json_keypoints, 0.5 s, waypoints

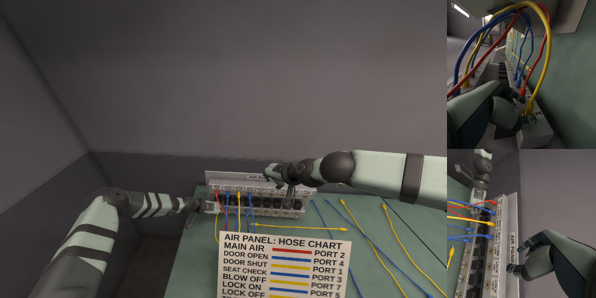R 532 -130 1183, 28 -20 -94, 70 71 6, 17, tips 13 19 105, 13 60 105, 5 37 62, -9 34 55. L 577 89 900, 50 -12 -86, 0 99 -14, 17, tips 13 -19 104, 13 -60 105, 5 -37 62, -8 -33 55. Base. Camera 143 10 1598, 81 9 -58, 11 -99 0
{"right": {"points": [497.8, -106.0, 1295.9, 518.7, -142.6, 1182.1, 544.5, -116.7, 1184.4], "thumb": [12.9, 19.1, 104.6], "index": [12.9, 60.0, 105.3], "middle": [5.1, 36.5, 62.5], "ring": [-8.6, 33.6, 55.4]}, "left": {"points": [517.4, 103.0, 1002.9, 577.0, 106.8, 897.2, 576.9, 70.5, 902.2], "thumb": [13.0, -19.0, 104.3], "index": [12.6, -59.8, 105.2], "middle": [5.5, -36.6, 62.0], "ring": [-8.2, -33.4, 55.3]}, "base": [0.0, 0.0, 0.000]}

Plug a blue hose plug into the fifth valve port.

{"right": {"points": [495.2, -120.0, 1290.8, 512.1, -157.3, 1176.6, 540.2, -134.3, 1179.0], "thumb": [13.1, 19.2, 104.6], "middle": [4.7, 37.0, 61.8], "ring": [-8.6, 33.6, 55.5]}, "left": {"points": [496.0, 120.5, 1034.9, 553.0, 123.4, 927.8, 553.4, 87.6, 933.1], "thumb": [13.4, -18.2, 104.4], "index": [12.1, -59.7, 104.9], "middle": [5.5, -36.3, 61.5], "ring": [-8.2, -33.4, 55.4]}, "base": [0.0, 0.1, 0.000]}
